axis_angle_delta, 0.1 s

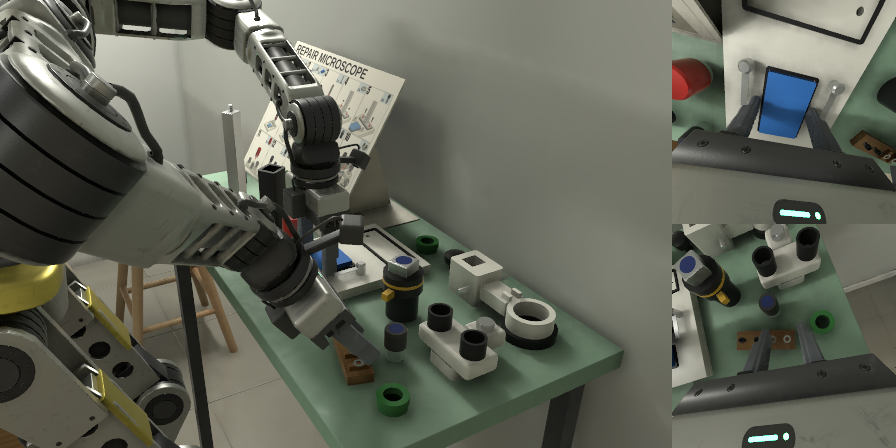R 328 -334 53, 61 -3 -79, -4 -100 0, 36. L 371 -101 34, 0 0 -100, 8 -100 0, 64. Base. Camera 78 -847 484, 36 82 -44, 92 -40 -1

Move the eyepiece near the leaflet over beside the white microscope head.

right position: 0.0 0.0 0.0; gripper: 3.6
left position: 0.0 0.0 0.1; rotation: -0.82 -0.09 -0.57 0.2; gripper: 7.0
base: 0.0 0.0 0.0
